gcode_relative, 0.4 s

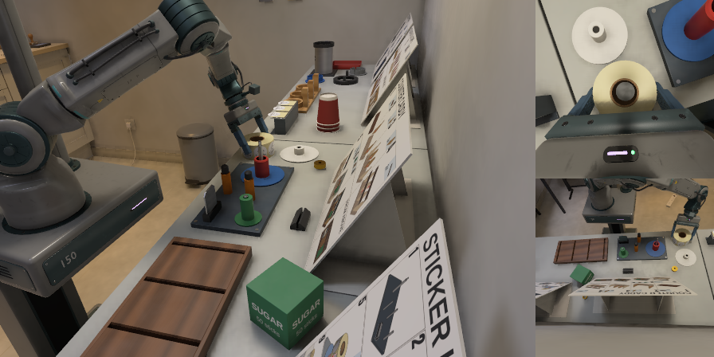R 294 523 793, 45 -8 -89, -16 -99 0, 99. Camera 745 -404 1235, -37 80 -48, 92 38 -6

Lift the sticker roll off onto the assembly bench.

G91 G1 X0.0 Y0.4 Z-1.0 A0.0 B0.0 C0.0 S110.0
